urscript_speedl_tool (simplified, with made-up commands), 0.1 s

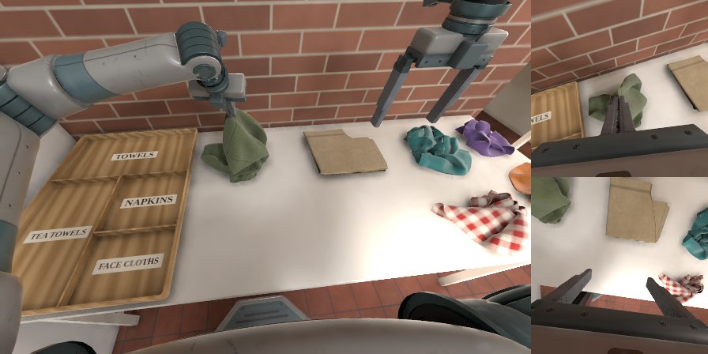R 321 256 382, 0 100 0, 99 0 11, 128. L -107 338 541, 4 82 58, 100 0 -7, 3. Base. Head -7 51. Camera 1398, 0 78 63, 100 0 0

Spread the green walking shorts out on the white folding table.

right: speedl(in_tool([0.000, 0.000, 0.000, 0.00, 0.00, 0.00]), a=5)
right: rq_move(0)
left: speedl(in_tool([0.034, 0.007, -0.163, 0.09, 0.31, -0.10]), a=5)
left: rq_move(249)
set_base([0.000, 0.000, 0.00])
set_head([0.00, 0.00])
